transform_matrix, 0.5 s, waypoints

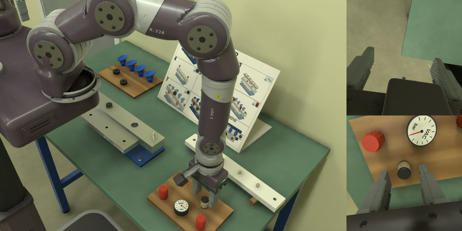R 237 -460 68, 0 0 -100, 0 100 0, 46. L 240 498 293, 0 0 -100, 0 -100 0, 94. Base. Camera -219 -786 838, 54 53 -65, 70 -71 0
right matrix: -1.000 0.002 0.000 0.237 0.002 1.000 0.002 -0.460 0.000 0.002 -1.000 0.068; gripper: 0.046
left matrix: 1.000 0.000 -0.001 0.240 0.000 -1.000 0.000 0.498 -0.001 0.000 -1.000 0.293; gripper: 0.094
base: 0.000 0.000 0.000

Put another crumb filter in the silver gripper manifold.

right matrix: -1.000 0.002 0.001 0.238 0.002 1.000 0.002 -0.459 -0.001 0.002 -1.000 0.053
